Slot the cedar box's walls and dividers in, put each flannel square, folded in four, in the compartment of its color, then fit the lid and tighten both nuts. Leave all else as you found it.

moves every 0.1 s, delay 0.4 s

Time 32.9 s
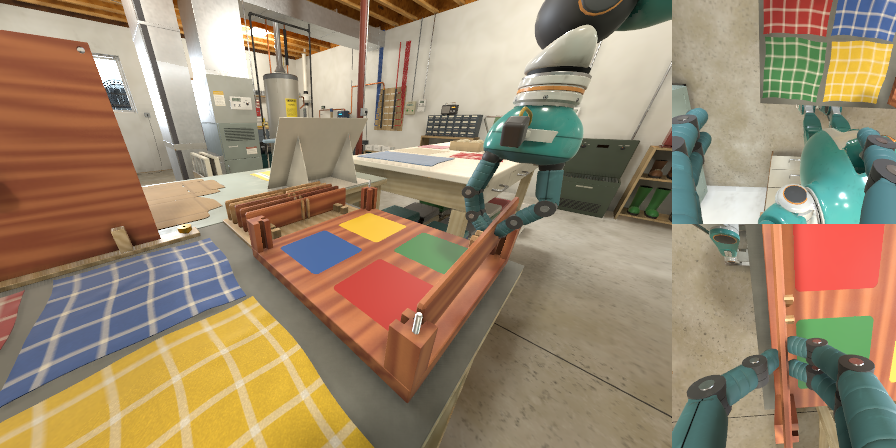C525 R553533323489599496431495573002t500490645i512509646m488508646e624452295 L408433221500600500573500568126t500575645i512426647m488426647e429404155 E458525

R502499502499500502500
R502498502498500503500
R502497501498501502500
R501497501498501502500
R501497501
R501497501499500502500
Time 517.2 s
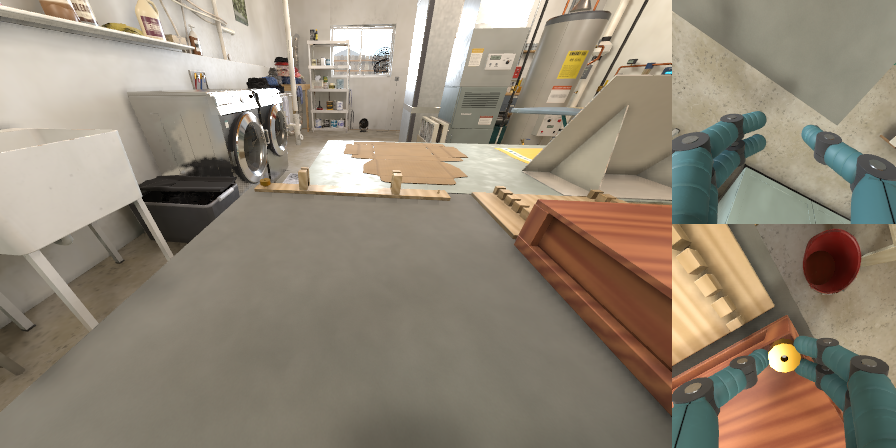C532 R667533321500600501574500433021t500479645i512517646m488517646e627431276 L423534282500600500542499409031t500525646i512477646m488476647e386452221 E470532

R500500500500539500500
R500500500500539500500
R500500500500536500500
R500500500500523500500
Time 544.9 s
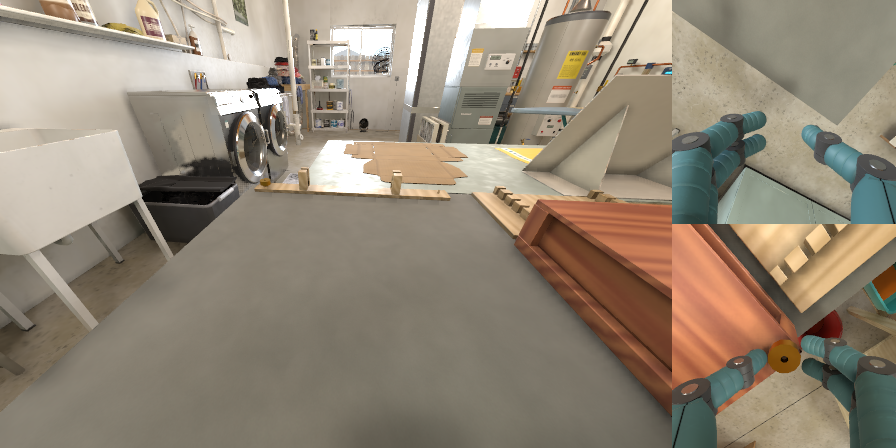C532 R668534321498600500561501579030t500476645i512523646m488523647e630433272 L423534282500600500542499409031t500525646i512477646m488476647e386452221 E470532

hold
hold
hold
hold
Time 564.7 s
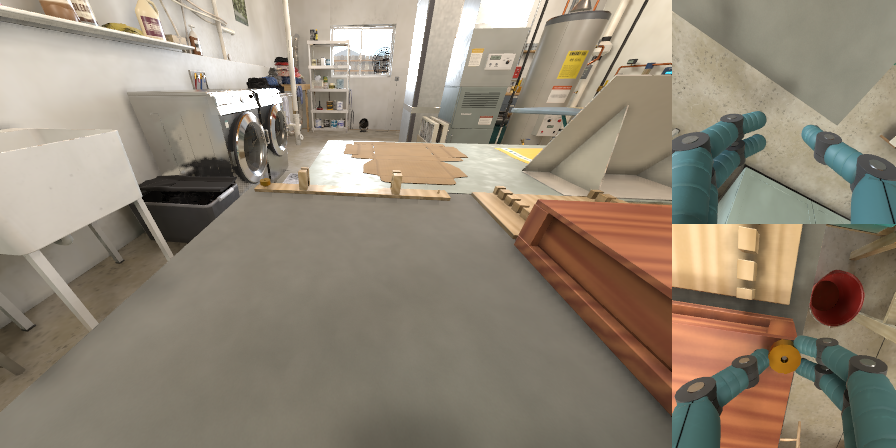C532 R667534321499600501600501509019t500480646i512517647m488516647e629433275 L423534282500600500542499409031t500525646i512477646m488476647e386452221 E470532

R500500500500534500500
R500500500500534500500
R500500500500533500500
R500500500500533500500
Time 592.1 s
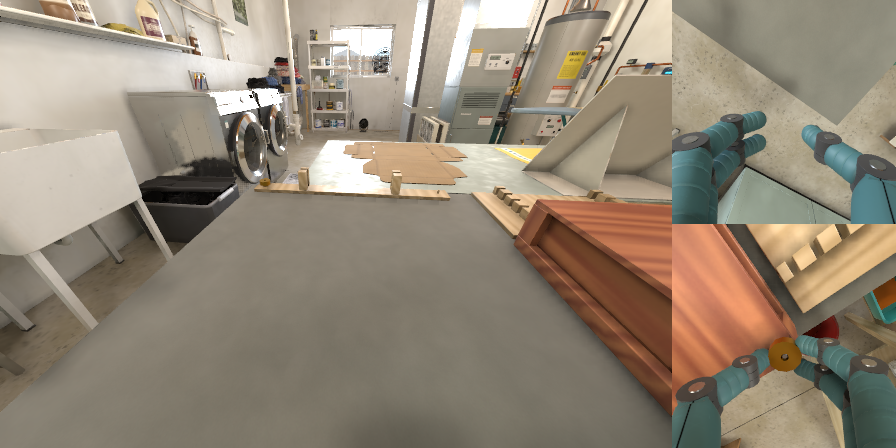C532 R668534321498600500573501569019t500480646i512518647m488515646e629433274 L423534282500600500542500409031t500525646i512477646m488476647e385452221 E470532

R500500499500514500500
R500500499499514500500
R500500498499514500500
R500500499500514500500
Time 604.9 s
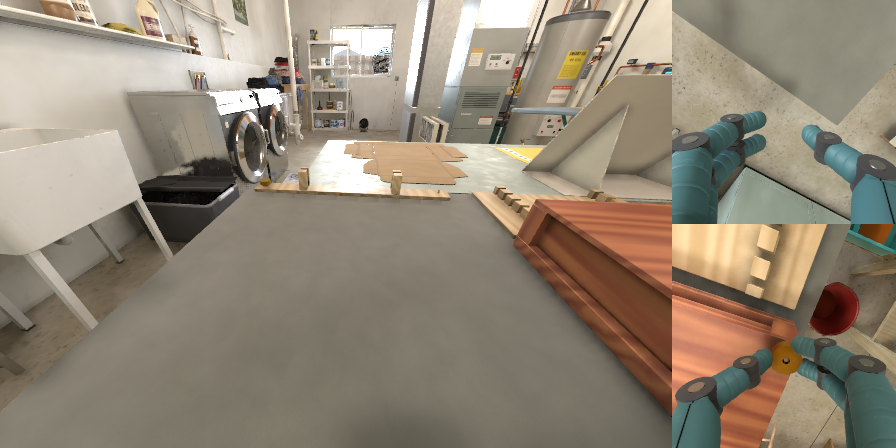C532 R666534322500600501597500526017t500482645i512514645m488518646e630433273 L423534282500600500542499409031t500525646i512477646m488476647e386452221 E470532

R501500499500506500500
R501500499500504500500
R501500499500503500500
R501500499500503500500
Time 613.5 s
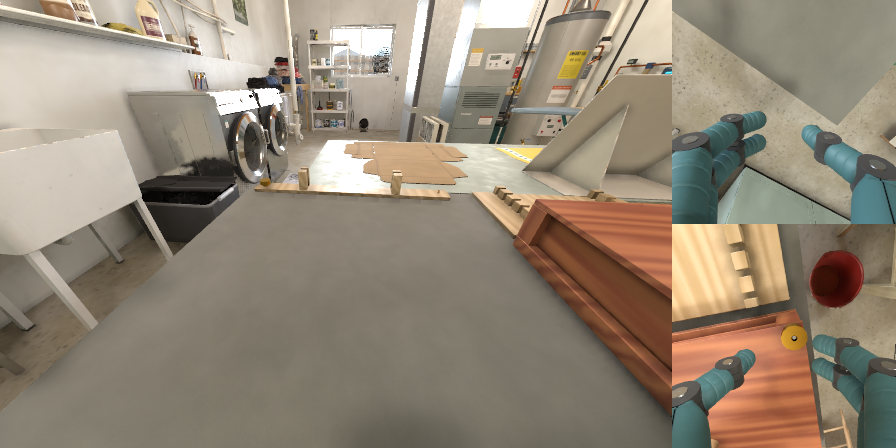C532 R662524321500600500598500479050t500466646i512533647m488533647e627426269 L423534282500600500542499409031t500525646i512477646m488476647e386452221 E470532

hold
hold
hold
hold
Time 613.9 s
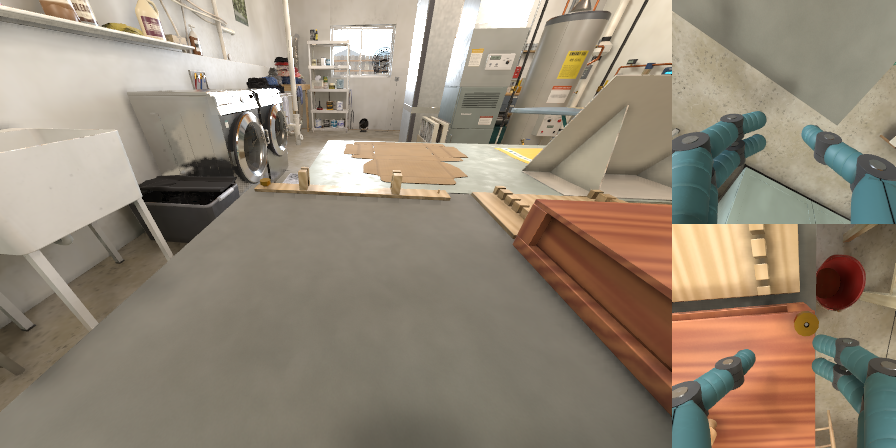C532 R659521319500600500599500487050t500466646i512533647m488533647e626423266 L423534282500600500542499409031t500525646i512477646m488476647e386452221 E470532

hold
R500501500
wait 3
R489497500500497500500
R478493500500494499500
R468489499500491499500
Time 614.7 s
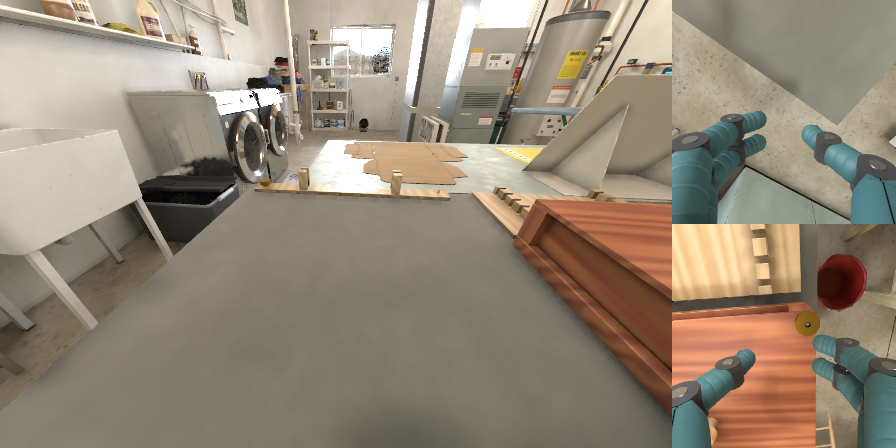C532 R659521319499600500599501486050t500466646i512533647m488533647e626423266 L423534282500600500542499409031t500525646i512477646m488476647e386452221 E470532

R459486498500489500500
R455486499500488500500
R455488500500488500500
R455491501500488501500
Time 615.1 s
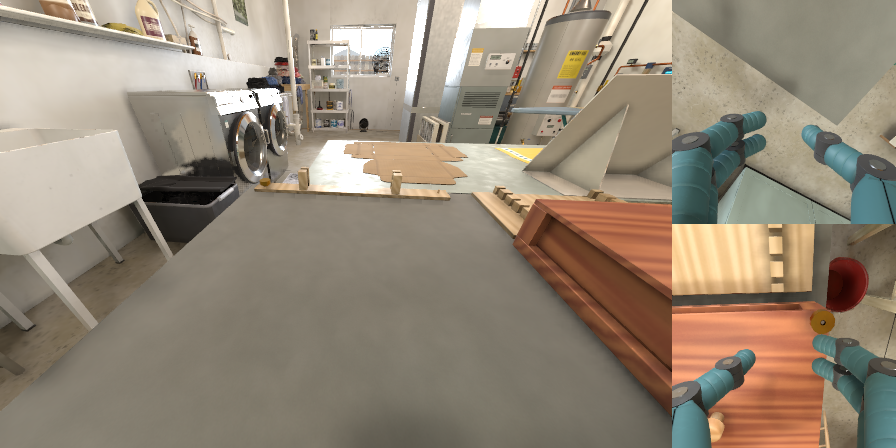C532 R651519319500600500600500495050t500466646i512533647m488533647e624419263 L423534282500600500542499409031t500525646i512477646m488476647e385452221 E470532

R455493500500488501500
R454495499500488500500
R454497498500488500500e498498497
R453498498500488501500e503503498
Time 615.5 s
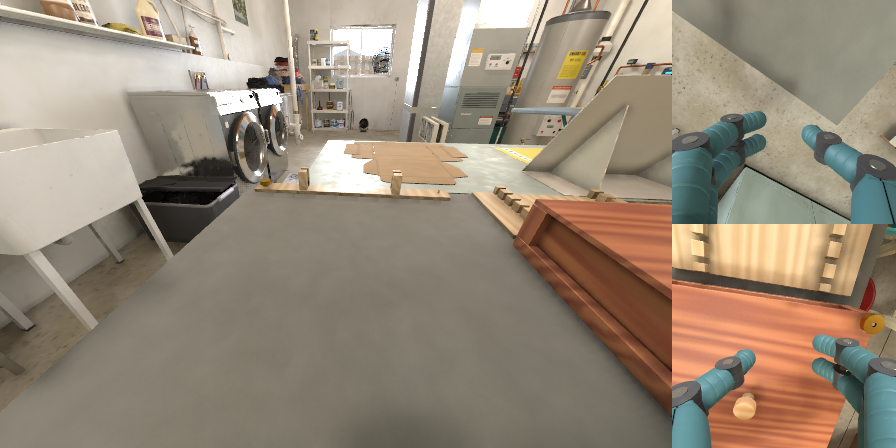C532 R631513319501600500599499513050t500466646i512533647m488533647e620413259 L423534282500600500542499409031t500525646i512477646m488476647e386452221 E470532

R452499498500488501500e507507502
R453499499500488501500e509510507
R455499500500488501500e507510512
R459500500500489500500
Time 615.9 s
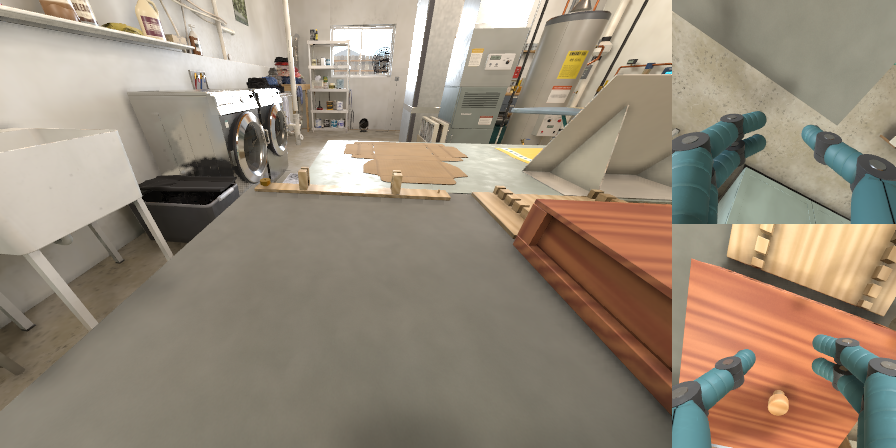C532 R610512319501600501595499531050t500466646i512533647m488533647e618412257 L423534282500600499542499409031t500525646i512477646m488476647e385452221 E470532

R464500498500491500500
R471500498499493501500
R479500499499495501500
R489500500500497501500
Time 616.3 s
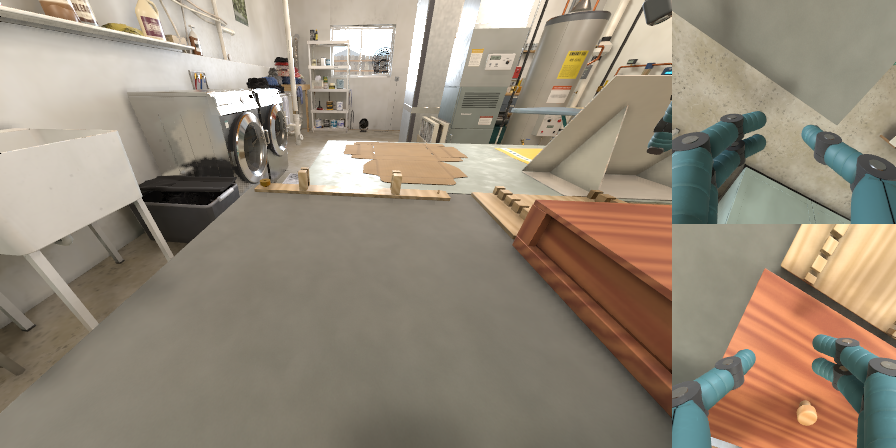C532 R590511319501600501588499548050t500466646i512533647m488533647e621415262 L423535282500600500542499409031t500525646i512477646m488476647e386453221 E470532

R497500500
hold
R500500500500500500500
hold
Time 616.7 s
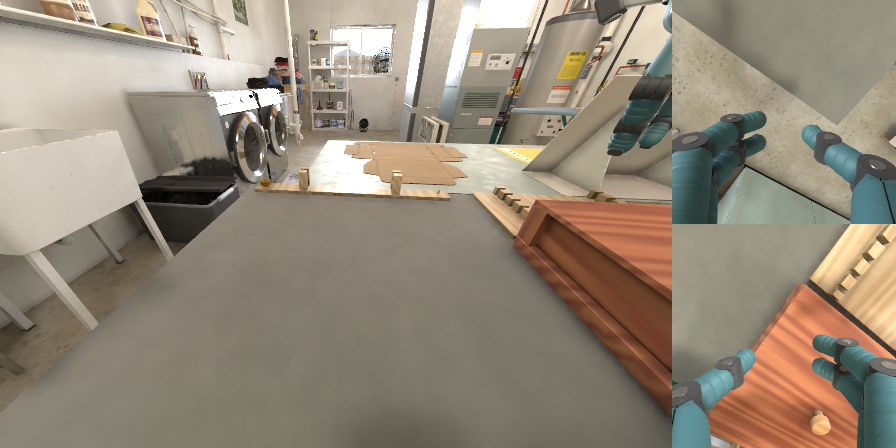C532 R581511318500600500584500555050t500466646i512533647m488533647e622418266 L423535282500600500542499409031t500525646i512477646m488476647e386453221 E470532

hold
B500500496
B500500488
B500500480
B500500472
B500500465
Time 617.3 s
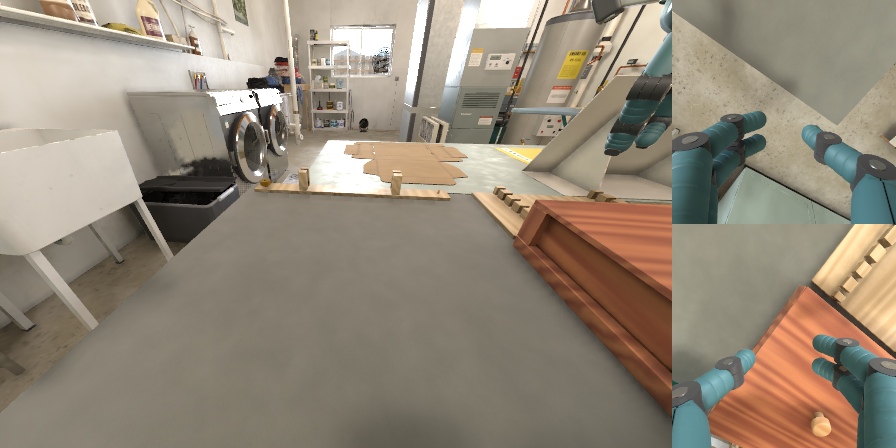C532 R581511318500600501584500555050t500466646i512533647m488533647e622418266 L423535282500600500542499409031t500525646i512477646m488476647e386453222 E470532

B500500457
B500500450
B500500444
B500500439
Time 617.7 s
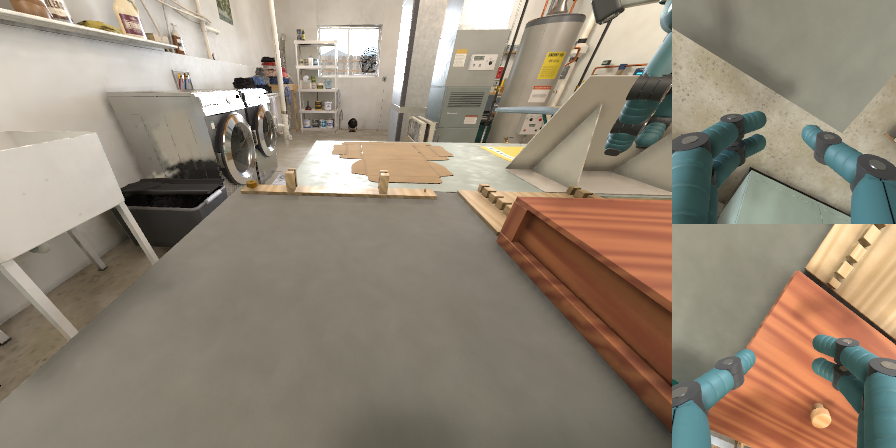C532 R582511314500600501584500554050t500466646i512533647m488533647e623417260 L423534279500600500541499409031t500525646i512477646m488476647e386452221 E470532

B500500434
B500500428
B500500424
B500500423
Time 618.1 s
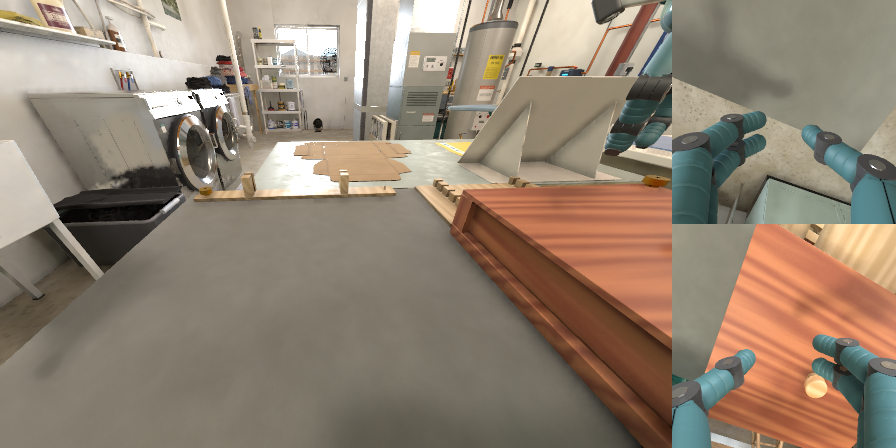C531 R583510313500600501585500552050t500466646i512533647m488533647e623416257 L423533282500600499539499408031t500525646i512477646m488476647e385451226 E470532

B500500421
B500500419
B500500419
B500500419
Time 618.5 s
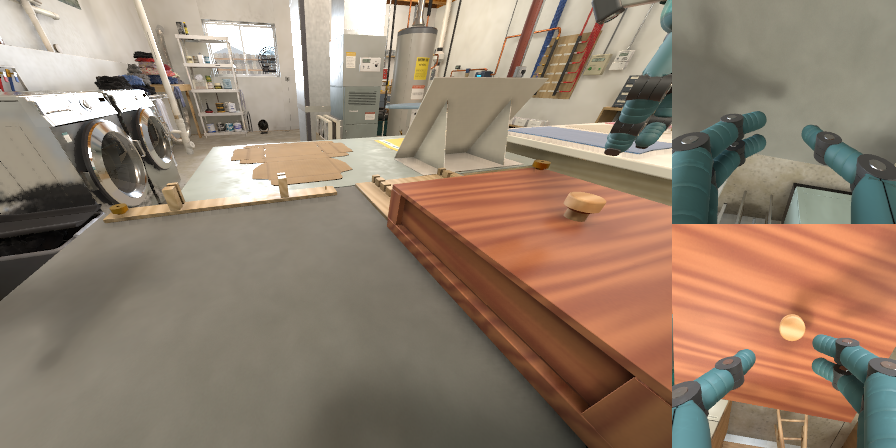C532 R590509308500600501586500551050t500466646i512533647m488533647e629415251 L430532280500600499538499407031t500525646i512477646m488476647e391450225 E470532

B500500420
B500500423
B500500425
B500500429
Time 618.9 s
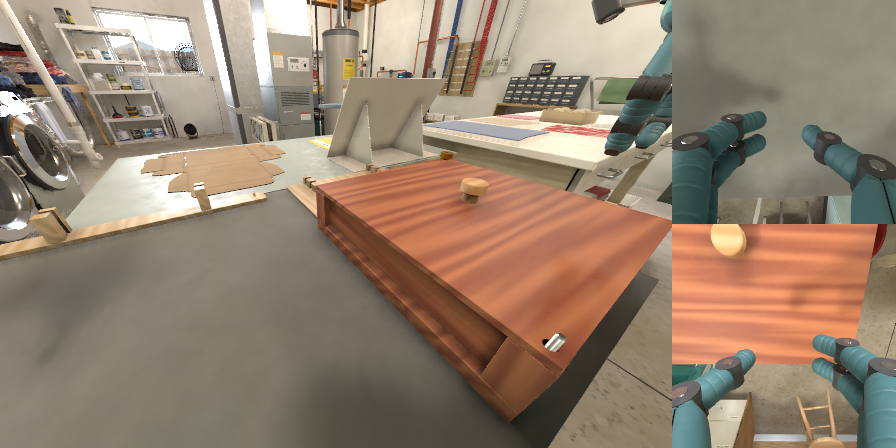C533 R591512309500600501587500550050t500466646i512533647m488533647e630419252 L431535282500600499537499407031t500525646i512477646m488476647e391453228 E470532

B500500432
B500500438
B500500444
B500500450
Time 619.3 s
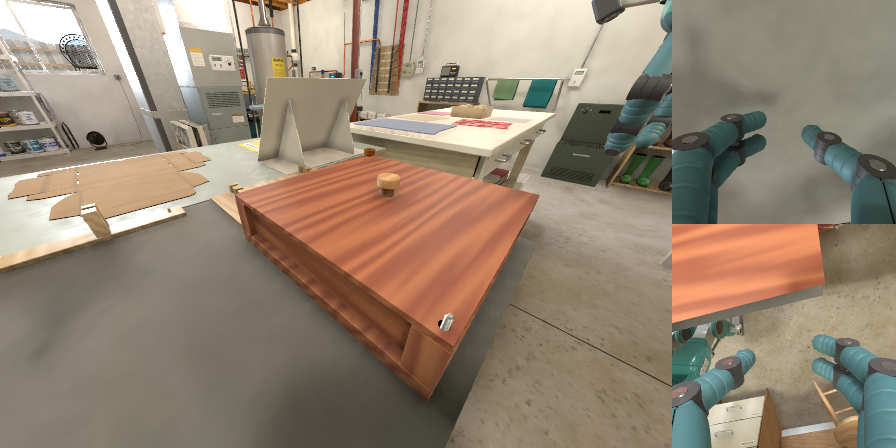C532 R585511310500600501586500550050t500466646i512533647m488533647e624417253 L425534283500600499537499407031t500525646i512477646m488476647e385452228 E470532

B500500457
B500500465
B499500472
B499500480
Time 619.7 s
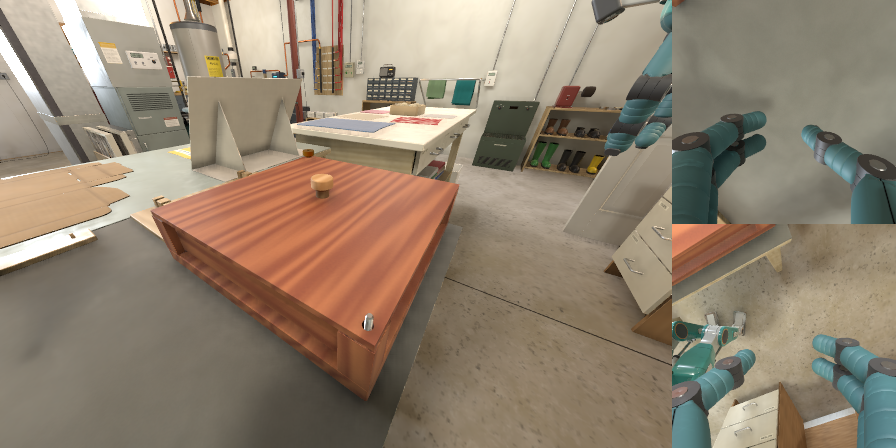C532 R583512311500600501585500552050t500466646i512533647m488533647e623419256 L424536281500600499539499408031t500525646i512477646m488476647e385454223 E470532

B500500488
hold
hold
hold
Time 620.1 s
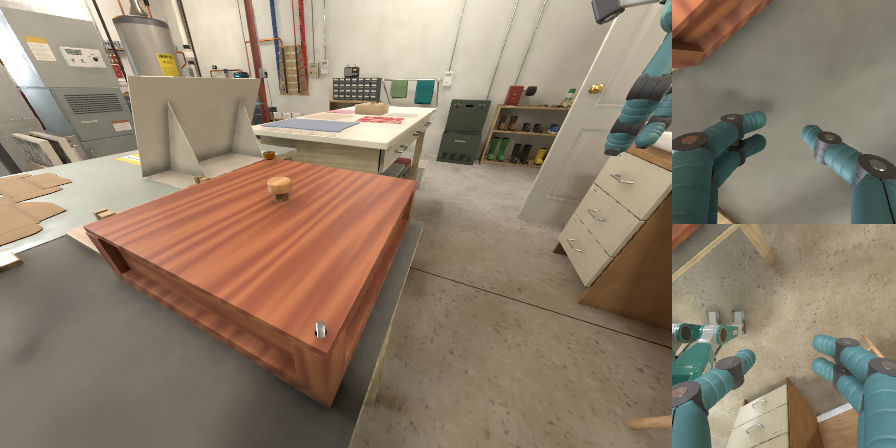C532 R580512314500600501584500554050t500466646i512533647m488533647e620419261 L421535279500600499541499409031t500525646i512477646m488476647e384453220 E470532

hold
hold
Lt500503501i500497501m500497501
Lt500516504i500484504m500484504
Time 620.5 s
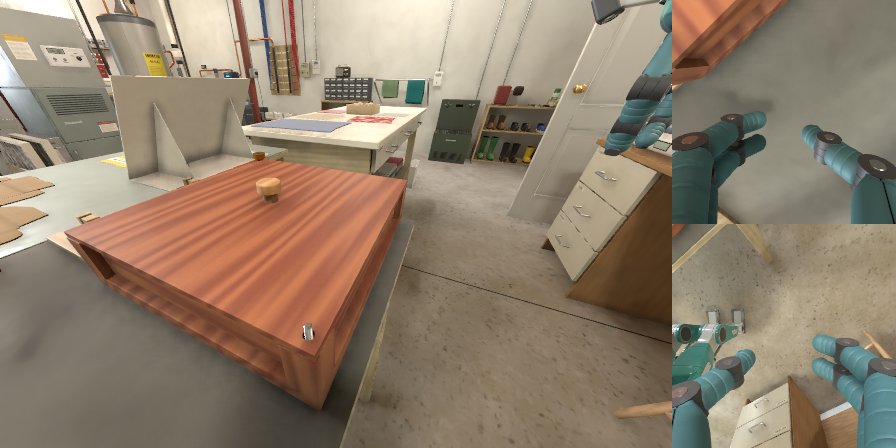C532 R578512315500600501583500555050t500466646i512533647m488533647e619419264 L420536278500600499543499410031t500525646i512477646m488476647e383453217 E470532

Lt500534504i500466504m500466504
Lt500541499i500462500m500462500
Lt500532496i500466496m500466496
hold
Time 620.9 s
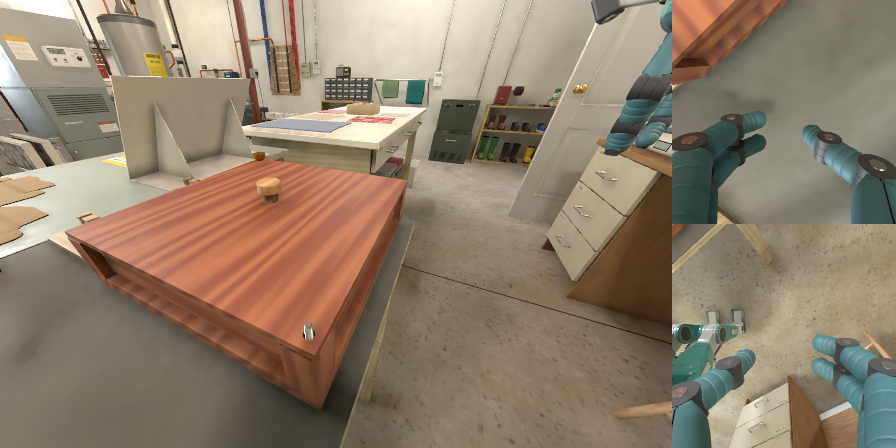C532 R578512315500600501583500555050t500466646i512533647m488533647e619419263 L420535278500600500543499410035t500526647i512475647m488475647e383453217 E470532

Lt500510497
hold
Lt500501499i500500499m500500499
L495499497500498500500t500488500i500509500m500509500
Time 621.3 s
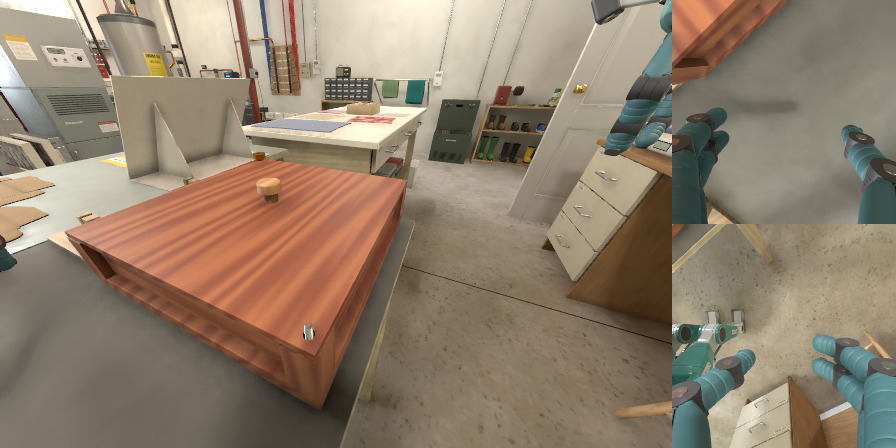C532 R578512315500600501583500555050t500466646i512533647m488533647e619419263 L420535278500600500543499410120t500569647i512432648m488432649e383453217 E470532

L487498493500494500500i500512500m500511500
L477497487500490500500t500489500i500511500m500511500
L469495482500487500500t500492499i500511499m500510499
L464493479500486500500i500511500m500510500
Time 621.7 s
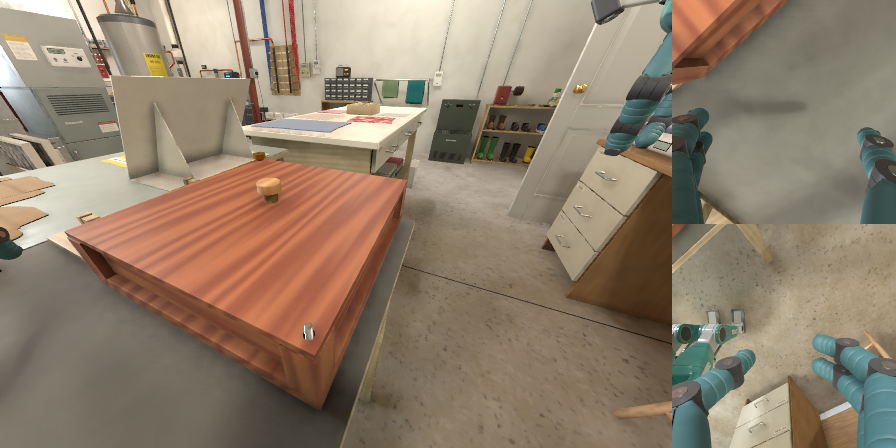C532 R578512315500600501583500555050t500466646i512533647m488533647e619419263 L420535278500600500543499410126t500574646i512428647m488428647e383453216 E470532

L462492479500485500500t500495500i500511500m500511500
L462493480500485500500t500494500i500512500m500511500
L462494480499485500500t500493500i500512500m500511500e496493472
L464495480499485500500t500492500i500512500m500511500e498493474
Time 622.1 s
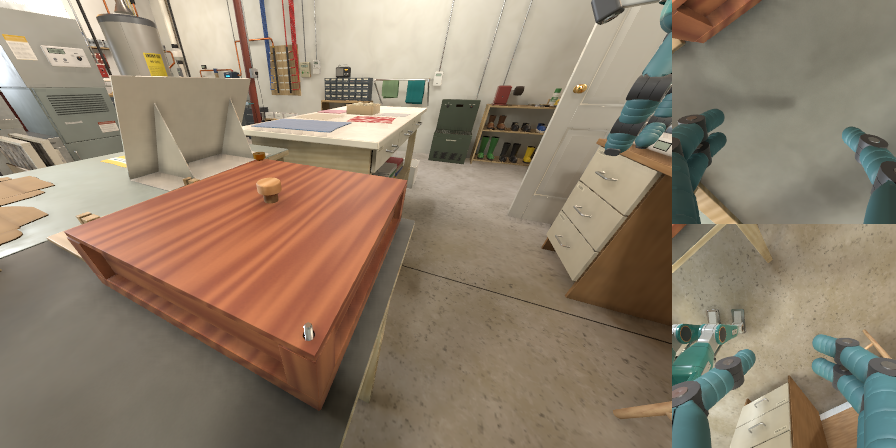C532 R578512315500600501583500555050t500466646i512533647m488533647e619419263 L408533272500600500557500418098t500559646i512444647m488443647e379452204 E470532

L464494481500485500500t500491500i500512500m500512500
L462493481500485501500t500491500i500511500m500512500
L462495480499485500500t500491500i500505500m500506500
L463494480500485500500t500491500i500504500m500505500
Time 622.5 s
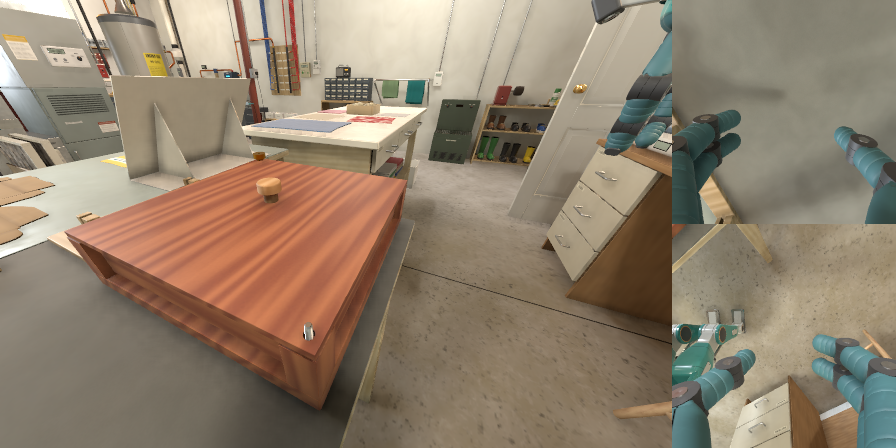C532 R578512315500600501583500555050t500466646i512533647m488533647e619419263 L392531263501600499575499433078t500552645i512458647m488456647e377449191 E470532

L463493480500485501500t500488500m500504500
L464494479500485501500t500497499i500504499m500504499
L464496479500484500500t500490498i500510498m500511498
L465499478500483500500t500498500i500501500m500502500
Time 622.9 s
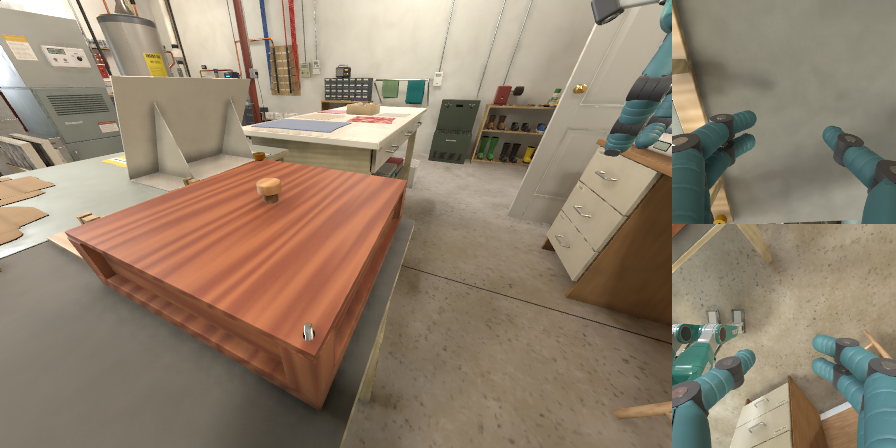C532 R578512315500600501583500555050t500466646i512533647m488533647e619419264 L375528254501600500588499452056t500541646i512468647m488467647e377448181 E470532

L467503477500484500500t500490499i500505499m500506499
L468507477500484500500t500500501i500496501m500496501e501499491
L469508477500483501500
L470507478500483501500
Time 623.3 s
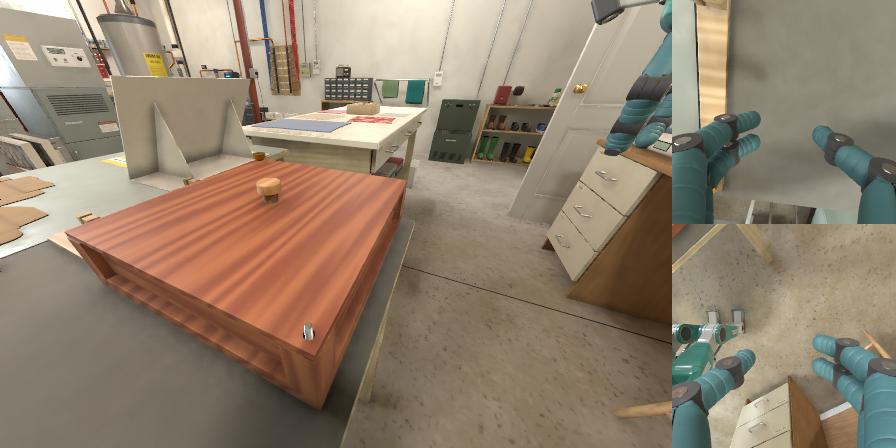C532 R578512315500600501583500555050t500466646i512533647m488533647e619419263 L359526245501600500597499475039t500531644i512475646m488475646e377448174 E470532

L470506477500483500500
L470507477499483500500
L470507477499483501500m500499500
L470507478500483501500
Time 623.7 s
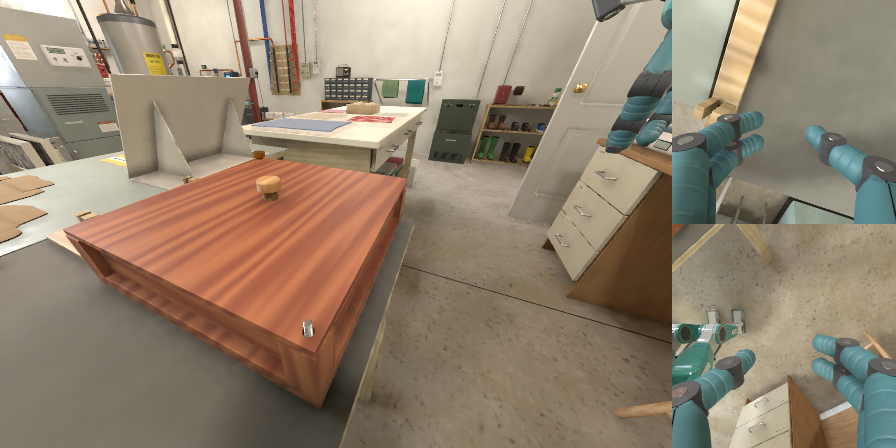C532 R578512315500600501583500555050t500466646i512533647m488533647e618418263 L345528235500600500600500500039t500529645i512472646m488473647e378448170 E470532

L470509477500483500500
L470511477500483500500
L470514478500484500500
L473516480500488501500
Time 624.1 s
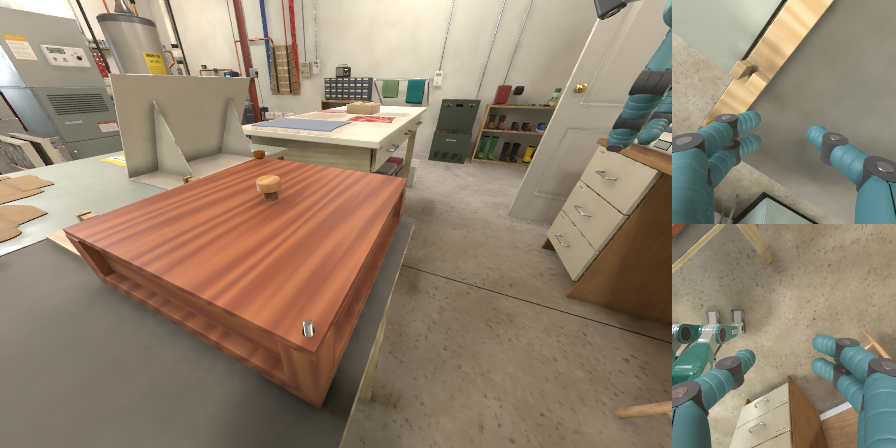C532 R578511315500600501583500555050t500466646i512533647m488533647e618417263 L331531224500600500596500526041t500530645i512472647m488472647e377450170 E470532

L477519482500491501500
L482517486500494501500
L487513491500496500500
L492508495
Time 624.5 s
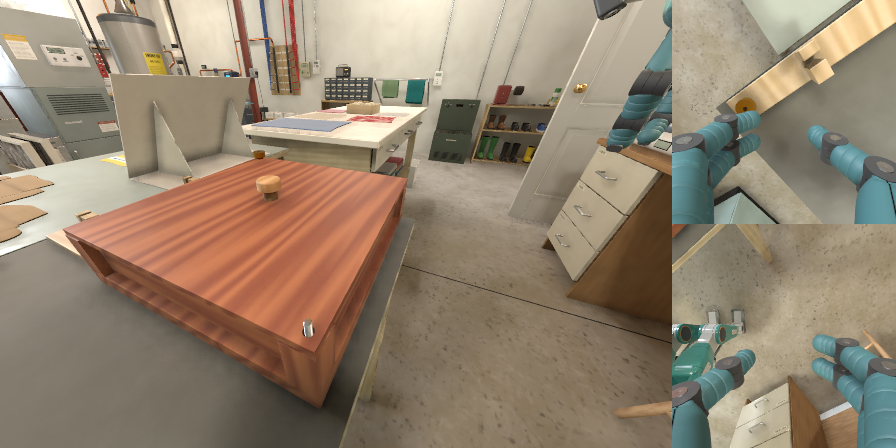C532 R578511315500600501583500555050t500466646i512533647m488533647e618418263 L318536215501600500587499549041t500530645i512472647m488471647e376455173 E470532

hold
L500500499500500501500
L500500500
L500500500
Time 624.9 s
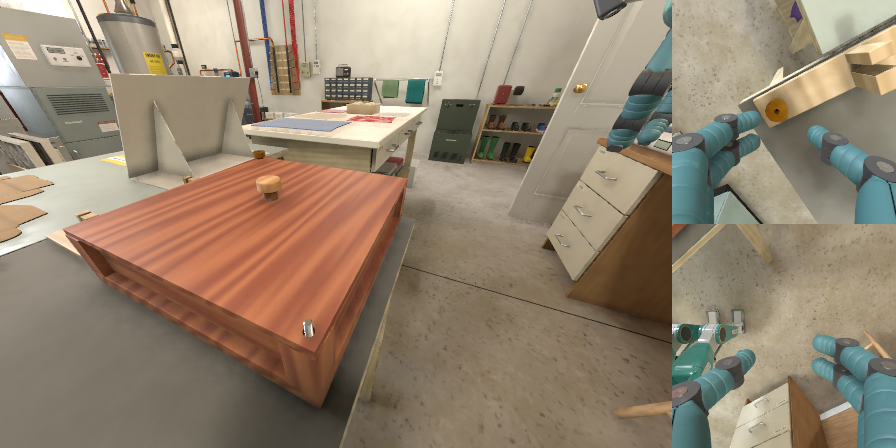C532 R578511315500600501583500555050t500466646i512533647m488533647e618418263 L311543209501600500582499557041t500530645i512472647m488471647e375461177 E470532

hold
hold
hold
hold
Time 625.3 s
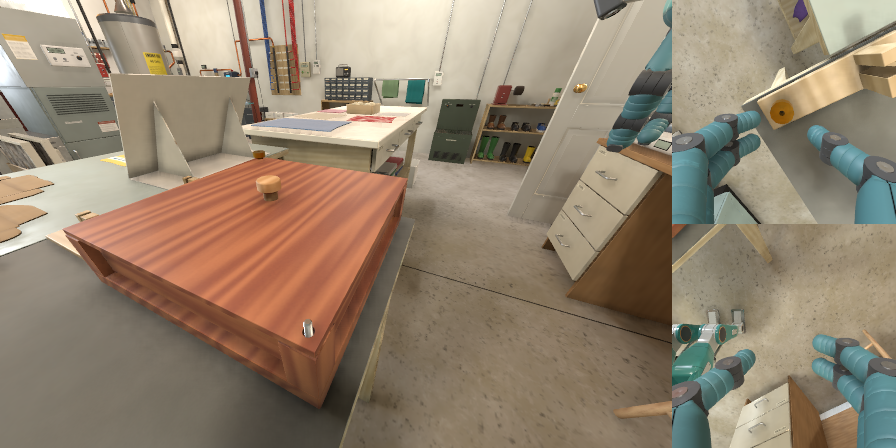C532 R578511315500600501583500555050t500466646i512533647m488533647e618417263 L311543209500600500582500557041t500530645i512472647m488471647e375461177 E470532

hold
L499500500
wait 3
L500501500
L500504500
L499506499
L499506500
L500505500
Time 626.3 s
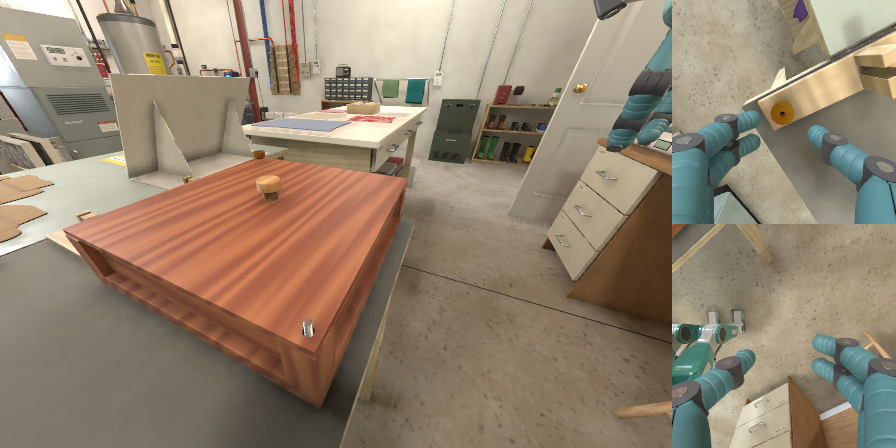C532 R578511315500600501583500555050t500466646i512533647m488533647e618418263 L311543209500600500582500557041t500530645i512472647m488471647e375461177 E470532

L501505500
L501506500
L500506500
L500506500
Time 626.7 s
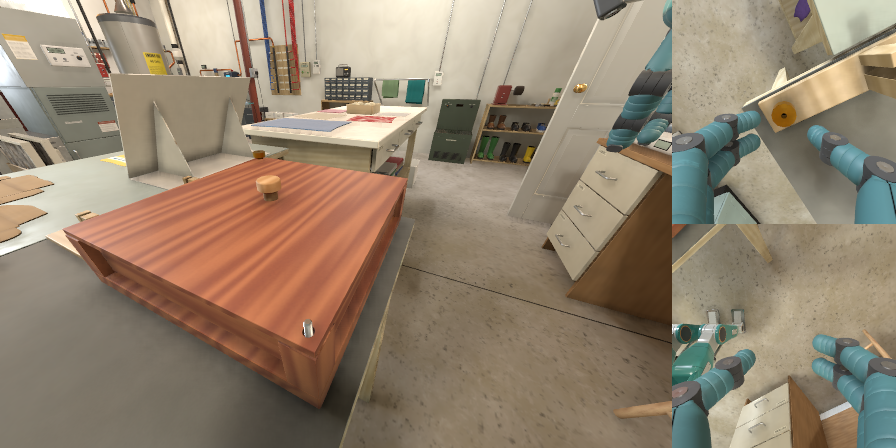C532 R578511315500600501583500555050t500466646i512533647m488533647e618418263 L310545209500600500582500557041t500530645i512472647m488471647e374463178 E470532

L500506500
L500505500
L499505500
L499506500
